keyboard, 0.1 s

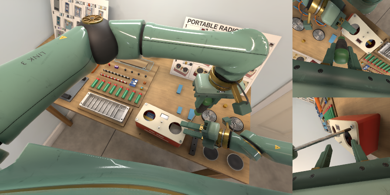R 155 534 188, -81 42 41, 37 91 -20, 49. L 185 391 218, -1 100 1, -100 -1 5, 29. Base. Camera 638, 0 85 53, 100 0 0

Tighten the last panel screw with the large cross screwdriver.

L> q11 x9
